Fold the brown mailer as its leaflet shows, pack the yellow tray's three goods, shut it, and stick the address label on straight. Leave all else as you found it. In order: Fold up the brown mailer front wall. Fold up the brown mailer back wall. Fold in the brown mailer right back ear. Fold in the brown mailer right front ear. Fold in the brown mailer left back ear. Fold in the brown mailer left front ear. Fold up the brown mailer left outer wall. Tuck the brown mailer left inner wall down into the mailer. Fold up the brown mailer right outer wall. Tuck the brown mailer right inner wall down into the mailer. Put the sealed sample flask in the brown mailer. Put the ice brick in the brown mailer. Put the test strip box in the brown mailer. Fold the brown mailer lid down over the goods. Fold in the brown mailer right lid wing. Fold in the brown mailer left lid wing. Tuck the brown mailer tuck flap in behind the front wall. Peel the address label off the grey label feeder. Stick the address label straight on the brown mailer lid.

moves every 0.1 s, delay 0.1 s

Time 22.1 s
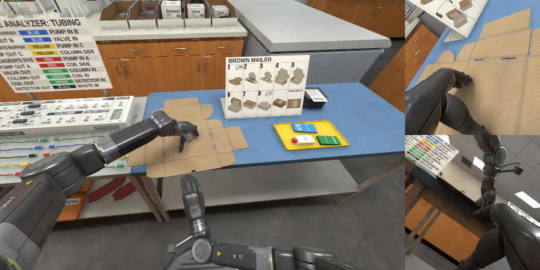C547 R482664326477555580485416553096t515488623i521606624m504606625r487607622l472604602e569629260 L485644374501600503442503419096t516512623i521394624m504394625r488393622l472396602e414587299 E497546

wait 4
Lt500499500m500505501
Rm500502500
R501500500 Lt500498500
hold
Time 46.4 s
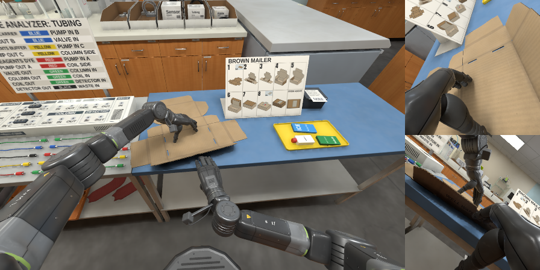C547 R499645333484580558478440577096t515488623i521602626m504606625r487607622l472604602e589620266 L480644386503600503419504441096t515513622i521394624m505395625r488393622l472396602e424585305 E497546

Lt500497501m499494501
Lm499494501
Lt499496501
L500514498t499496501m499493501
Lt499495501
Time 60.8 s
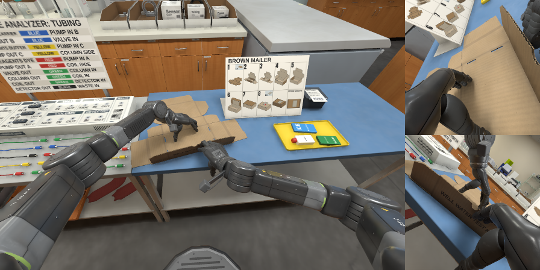C547 R504637346482592535456461581096t515488623i521602625m504606625r487607622l472604602e599600287 L481644386502600503419503442096t515510623i521394624m504394625r488393622l472396602e424584305 E497546

R497494518492498496500 Lt504499500
R496495518491499495500r500502499e490481524
R496497518491500495500
R496499519491500495500r500504499
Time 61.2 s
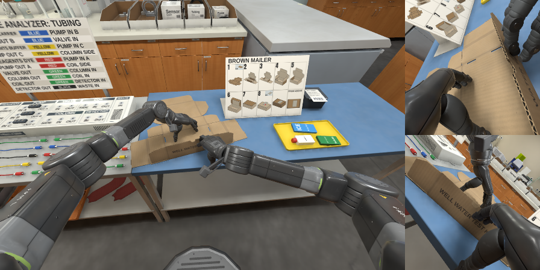C547 R503636352486596524451472583096t515488623i521602625m504606625r488604622l472604602e595594296 L481644386502600503419504442096t515510623i521394624m504394625r488393622l472396602e424584305 E497546

R496502519490500495500r499505499 Lt503498500
R496504518490500494500m500501500r499505499
R496507517491501494500r499505498 Lm500501501
R497508513493501496500r499505498
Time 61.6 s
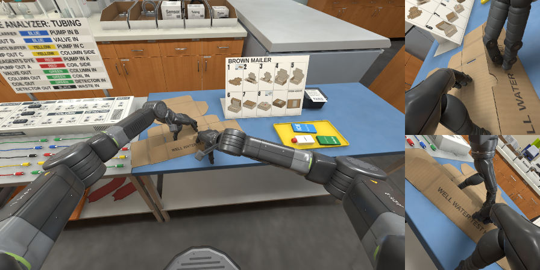C547 R502637358493599512450486585096t515488623i521602625m504604625r488605622l472604602e589589303 L481644386502600502419503442096t515509623i521394624m504393625r488393622l472396602e424584305 E497546

R499510510494500497500m500504500
R500511507m499507500r498509498
Rm499509499r498510498 Lt505499501
Rm499510499r498512497 L499514498m502503501
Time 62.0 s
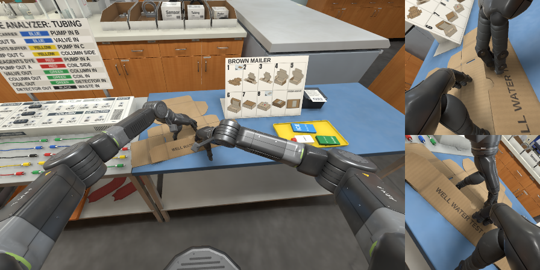C547 R501637361496600508449491586096t515488623i521602625m505600626r488600622l472604602e587589305 L480644386502600503419503442096t514509622i521394624m503392625r488393622l472396602e425584306 E497546

Rm499512499r498513497
Rm499513499r498514496 Lm502503501
Rm499514498r498515496 Lm502503501
R501510504m499515498r498516496 Lt506499500
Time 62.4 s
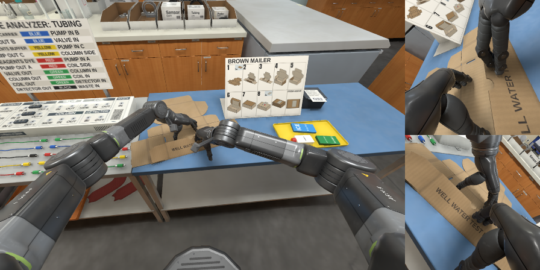C547 R501637361496600509450490586096t515488623i521602625m504601626r488601622l472604602e586589305 L480644387502600502419503442096t515509623i521394624m503393625r488393622l472396602e425584306 E497546

Rm499516498r498517495
Rm499515498r498516495 Lm503504501
Rm499515498r498516495 L499514496
Rm499516498r498516495 Lm503505501
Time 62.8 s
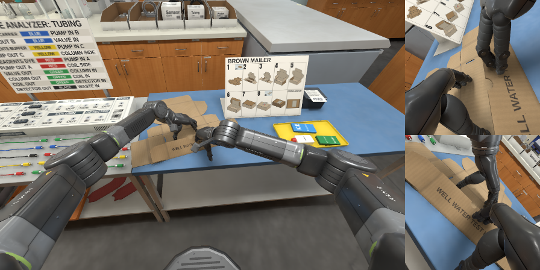C547 R501637361496600509450490586096t515488623i521602625m504604625r487605622l472604602e587589305 L480644387502600502419503441096t515509623i521394624m503392625r488393622l472396602e425584306 E497546

Rr498516494
Rm500514497 Lm504505502
Lm504506502
Rm500514497r499508497
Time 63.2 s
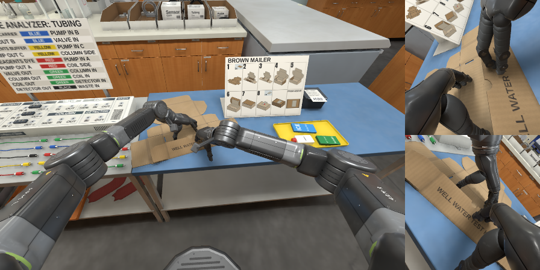C547 R501637361496600508450491586096t515488623i521602625m503606626r487612620l472604602e587589305 L480644387501600502419503441096t515509623i521394624m503392625r488393622l472396602e425584306 E497546

Rr499507497 Lt505499501
R501505501499500500500r499506497 L499515496
R503502497501500501500r500505498
R504500491504500503500m501514497r500503498 Lm503506502
R504498485507500505500r500499501 Lt504498500
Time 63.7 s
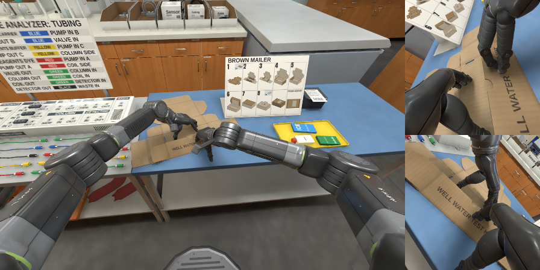C547 R502637360495599510450489586096t515488623i521602625m504608626r486616618l472604602e588589303 L480644387502600502419503441096t516510623i521394624m504394625r488393622l472396602e425584305 E497546

R504498479510500506500m500508497r501492503 L498514494
R505499477511500506500m500502499r501492503 Lt502497500
R505503476510500506500m500499500r501493502
R506506476509500506500m500495501e517513475 Lm501506502
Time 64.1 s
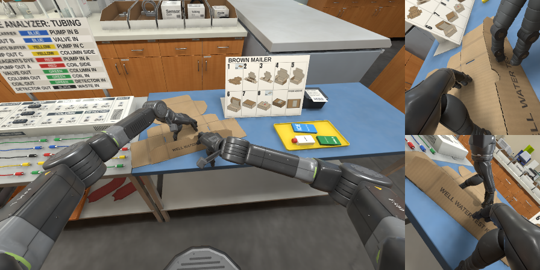C547 R504636352487596524452472583096t515488623i521602625m504618623r487609621l472604602e597596293 L480644386502600502419503441096t516510622i521394624m505393625r488393622l472396602e425584305 E497546

R506504476506500504500m500493501
R507499477m500492502
R505496481m500493502
R504496486 Lt503498501
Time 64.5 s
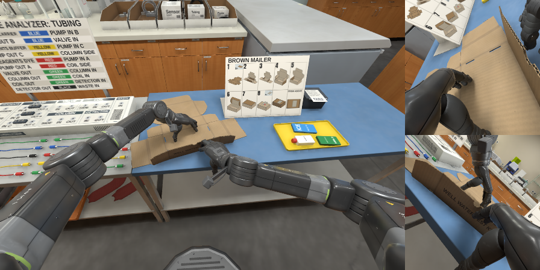C547 R506637343483593531453464581096t515488623i521602625m504610624r488607621l472604602e602598287 L480644386502600503419503441096t516510622i521394624m505393625r488393622l472396602e425584305 E497546

R502497492 Lm501507502
Rm500499500
hold
Lm501506502
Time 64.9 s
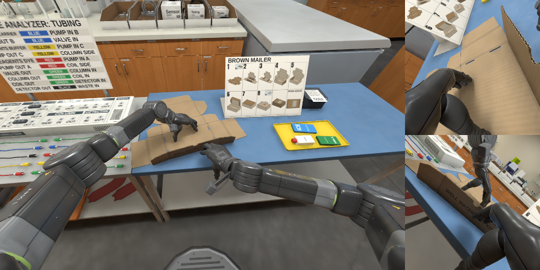C547 R507636340483594531453465581096t515488623i521602625m504607625r488607621l472604602e603598286 L480644386502600503419503442096t516510622i521394624m504394625r488393622l472396602e425584305 E497546

hold
hold
Lm500506502
hold
hold
hold
hold
Lm501505502
hold
hold
hold
hold
hold
hold
hold
hold
L498514495
hold
hold
hold
hold
hold
Lm502505501
hold
hold
hold
hold
Lm501505502
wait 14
Lm500504502
hold
hold
hold
hold
hold
hold
Lm501504502
hold
hold
hold
hold
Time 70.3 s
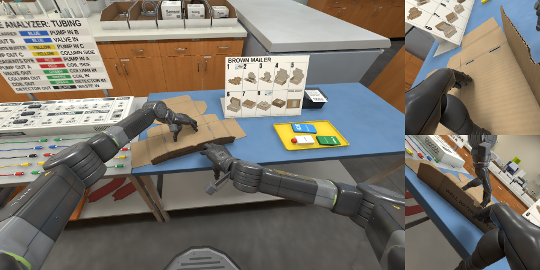C547 R507636340483594531453465581096t515488623i521602625m504607625r488607621l472604602e603598286 L480644386502600503419503442096t516510623i521394624m504394625r488393622l472396602e424584305 E497546

hold
hold
hold
hold
Lm501504501
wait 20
Lm501504502
hold
hold
hold
hold
hold
hold
hold
hold
hold
hold
hold
Lm501504501
hold
hold
hold
hold
hold
Lm501504502
hold
hold
hold
hold
hold
hold
hold
R505497499500499500500 L498505495
R512494496500497500500 L499496494
R521489494501495501500 L499484494498498501500
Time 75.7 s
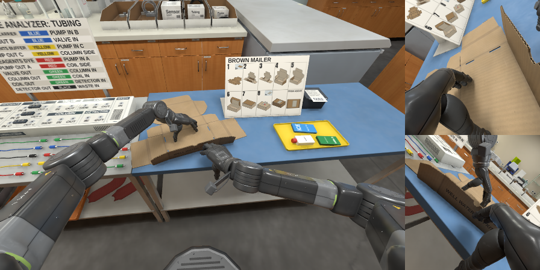C547 R508636339483594531453465581096t515488623i521602625m504607625r488607621l472604602e605597284 L480644385502600502419503442096t518509623i521394624m504392625r488393622l472396602e424584304 E497546

R528487492501494501500 L500474494499495501500t498500501i500503501m501508501r500503500l500502501
R532486493501494500500 L501471494500490501500t497503500i500501500m500500499r500501500l500501500
R534488496500493500500 L504477492501486500500t497501501i500502501m499499499r500503500l500501501
R535493501500492500500 L505483492501484500500t498502500i500499500m499496499r500500499
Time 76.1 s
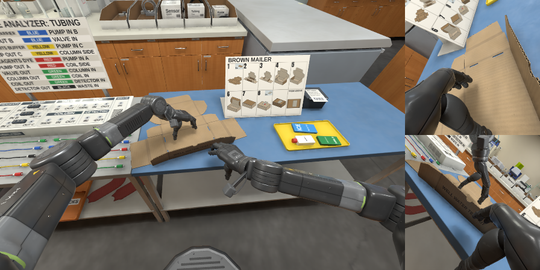C547 R517632337480593530448464577096t515488623i521602625m504607625r488607621l472604602e615590279 L480637383501600501423501436096t517509624i521396625m505399627r488395622l472397603e419581303 E497546

R536496504499491499500 L506484491501483500500t499500500i500501500m499499499r500501500l501502501
R535498506499491498500 L509485489501483500500l501500500e491493499
R534498508498491498500 L509486487501482499500m500499500r500501500
R533498510498491499500 L510486486501482499500t500499500m500501500l500499500
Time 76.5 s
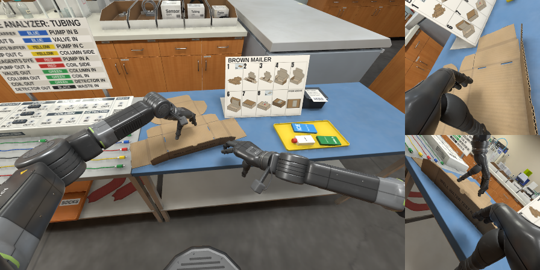C547 R531630338478594527438465571096t515488623i521602625m504607625r488607621l472604602e625577273 L483630380500600503439502421096t515511623i521399626m504396625r488396622l472398603e414579302 E497546

R532497512499491499500e509465500 L509486486501483499500t500498501m500501500r500501500
R527498512499493499500 L508489487501485500500i500497499l500501501
R522498511499494499500 L507492489501488500500
R519498509499495499500 L506493491501489500500i500496499m500501500r500501500l499500500
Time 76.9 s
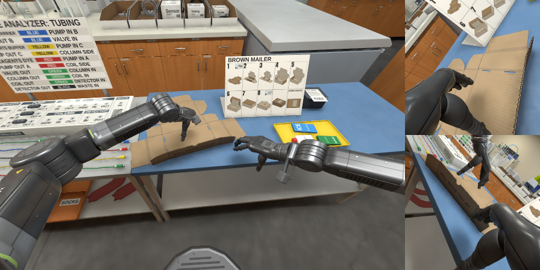C547 R544629343476594523430467563096t515488623i521602625m504607625r488607621l472604602e629564272 L487625376500600505459504409094t515508624i521401626m504397625r488397622l473398604e413578302 E497546

R519498508499495499500 L505494490501489499500t500498501
R520499508499495499500 L505494490501489499500t500501500i500497499
R520499508499494499500 L505495489500489500500t500499500i500498499m500501500r500501500l500498499
R524499509499493499500 L504495489501487500500i500499500l500501501
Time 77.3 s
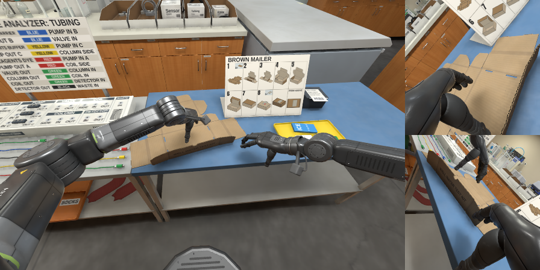C547 R552629347476595520426469559096t515488623i521602625m504607625r488607621l472604602e629558272 L489623372500600506473506404095t515507624i521398625m504398625r488398622l472398604e414580302 E497546

R527499510499492499500 L504496487501485500500t500493502i500502501m500503501r500504500l501504502e508501502
R531499511499491498500 L503498487502483500500t500497500i500505500m500503500r500503500l500501501
R532498511499491499500 L503498487502483501500t500493501i500506501m500502500r500505500l500503502
R533499510499491499500 L502501486502483501500t500504499i500499500m500499500r500501500l500501500
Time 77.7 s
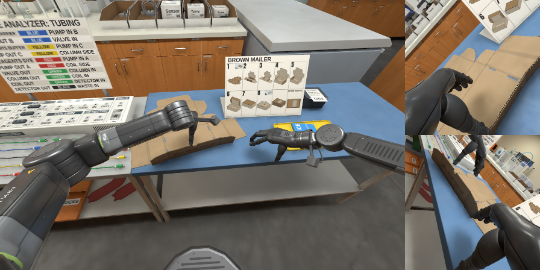C547 R564629352476596516419471550096t515488623i521602625m504607625r488607621l472604602e629562271 L491622368499600508496508400087t515503625i521402626m504401626r488401622l472399604e418581303 E497546

R533499510500491499500 L502500487502483501500t500499499i500502500m500504500r500504500l501504502
R533500510500491499500 L503501486502483501500t500499499i500503499r500505500l500501501
R533501510500492499500 L502502487502483501500i500506500l500505502
R529501508500493499500 L501503489502485501500t500496500i500505499m500505500r500504500l500503502
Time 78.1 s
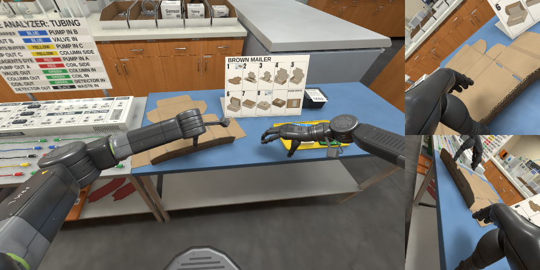C547 R576629355475596512413472541096t515488623i521602625m504607625r488607621l472604602e628564272 L491622364496599510516510402083t515502625i521404627m504404625r488405622l472402606e423584304 E497546

R523500505500494499500 L500503491502488501500t500494501i500497500m500502500r500501500l500502501
R513500502 L500502494501493500500t500484501i500503501m500505500r500501500
R505499500 L500501496500497500500t500499500i500501499m500502500l500501500
L499499499i500500499
